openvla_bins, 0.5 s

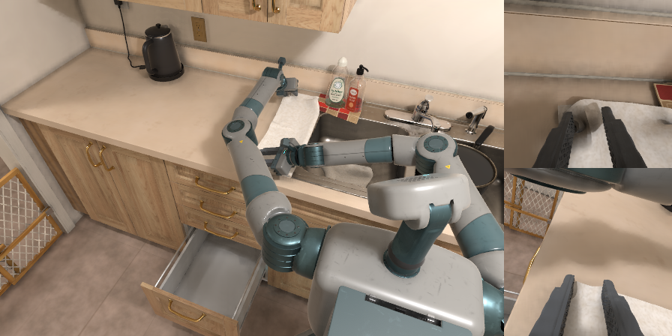R 11 -38 1292, -74 1 67, 39 -80 45, 36. L 175 -336 1579, 37 3 93, 93 5 -37, 36. Camera 1834, -2 -70 -71

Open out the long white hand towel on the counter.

128 129 129 128 128 128 32 128 129 129 128 128 128 0
